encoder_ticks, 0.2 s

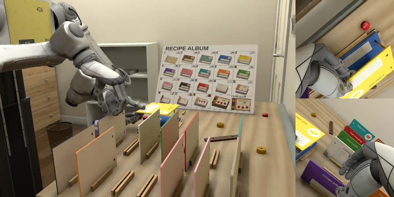R joints 51 59 -70 139 29 -86 86, 531 -160 974, 0 0 -100, 100 9 0, 24, tips 15 30 134, 25 71 135, 6 70 135, -11 71 131. L joints 35 17 -77 112 -18 -99 -97, 558 0 925, 100 2 2, -2 -7 100, 0, tips 17 -42 134, 25 -57 136, 7 -56 134, -11 -53 131. Torso joints 773. Base. Camera 912 -821 1198, -36 90 -25, 93 36 -4
2631,2714,1254,3627,2379,1075,3023,24,15,30,134,25,71,135,6,70,135,-11,71,131,2443,2244,1168,3318,1844,918,942,0,17,-42,134,25,-57,136,7,-56,134,-11,-53,131,773,0,0,2048

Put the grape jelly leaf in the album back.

2609,2704,1242,3610,2344,1088,3022,24,15,30,134,25,71,135,6,70,135,-11,71,131,2438,2255,1167,3321,1835,921,947,0,16,-58,129,22,-45,132,7,-54,133,-11,-50,130,773,0,0,2048
